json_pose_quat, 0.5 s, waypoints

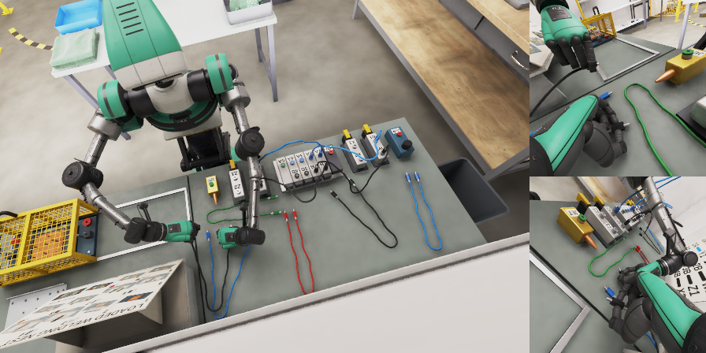R 572 -65 65, 13 1 -99, -13 99 -1, 1, tips 18 35 106, 19 57 107, 7 45 63, -10 43 56, -22 42 51. L 574 77 -3, -34 4 -94, 13 99 0, 3, tips 18 -34 105, 18 -59 106, 7 -44 72, -10 -40 64, -21 -39 58. Base. Camera 888 234 992, -46 3 -89, 25 96 -9
{"right": {"position": [0.572, -0.065, 0.065], "rotation": [0.067, -0.066, 0.996, 0.001], "gripper": 0.001, "thumb": [0.018, 0.035, 0.106], "index": [0.019, 0.057, 0.107], "middle": [0.007, 0.045, 0.063], "ring": [-0.010, 0.043, 0.056], "little": [-0.022, 0.042, 0.051]}, "left": {"position": [0.574, 0.077, -0.003], "rotation": [0.174, -0.063, -0.983, -0.009], "gripper": 0.003, "thumb": [0.018, -0.034, 0.105], "index": [0.018, -0.059, 0.106], "middle": [0.007, -0.044, 0.072], "ring": [-0.010, -0.040, 0.064], "little": [-0.021, -0.039, 0.058]}, "base": [0.000, 0.000, 0.000]}

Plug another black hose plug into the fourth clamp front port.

{"right": {"gripper": 0.000, "thumb": [0.020, 0.050, 0.098], "index": [0.022, 0.043, 0.099], "ring": [-0.011, 0.043, 0.056], "little": [-0.021, 0.042, 0.051]}, "left": {"gripper": 0.000, "thumb": [0.020, -0.049, 0.097], "index": [0.021, -0.045, 0.099], "middle": [0.007, -0.044, 0.066], "ring": [-0.010, -0.040, 0.059], "little": [-0.020, -0.039, 0.055]}}
